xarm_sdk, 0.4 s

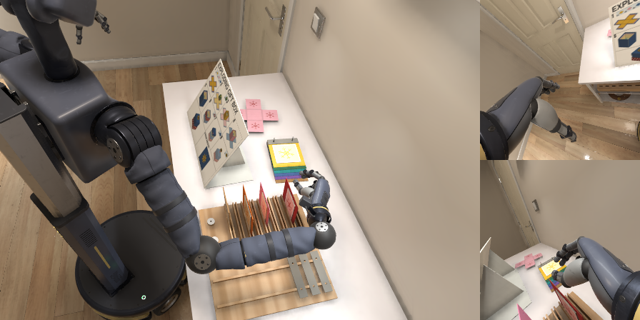R 428 -521 196, 27 83 -49, 94 -12 32, 16, tips 15 31 124, 24 62 126, 6 62 126, -10 40 66, -21 39 60. L 317 374 342, 0 0 -100, -100 0 0, 96, tips 15 12 123, 21 -106 124, 4 -106 125, -13 -107 122, -28 -104 102. Base. Camera -168 -729 1002, 50 38 -78, 66 -75 6
right.set_servo_cartesian([428.2, -521.3, 195.8, 146.9, -54.0, 110.7])
right.set_gripper_position(142)
right.move_thumb(15.2, 31.2, 124.4)
right.move_index(23.6, 62.3, 125.6)
right.move_middle(6.0, 62.1, 125.7)
right.move_ring(-10.1, 40.1, 66.2)
right.move_little(-21.2, 39.1, 59.7)
left.set_servo_cartesian([317.2, 373.9, 342.2, 180.0, 0.0, -90.0])
left.set_gripper_position(850)
left.move_thumb(15.0, 12.0, 123.1)
left.move_index(21.1, -105.6, 124.2)
left.move_middle(4.0, -106.2, 125.3)
left.move_ring(-12.6, -106.9, 121.5)
left.move_little(-28.1, -104.4, 102.2)
base.move(0.0, 0.0, 0.0)

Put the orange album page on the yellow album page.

right.set_servo_cartesian([365.1, -542.6, 203.7, 139.9, -66.4, 109.0])
right.set_gripper_position(143)
right.move_thumb(15.3, 30.9, 124.3)
right.move_index(23.6, 62.0, 125.5)
right.move_middle(6.0, 62.3, 125.8)
right.move_ring(-10.4, 40.2, 66.7)
right.move_little(-20.5, 39.2, 59.2)
left.set_servo_cartesian([316.8, 374.1, 342.2, 180.0, 0.0, -90.0])
base.move(0.0, -0.1, 0.0)
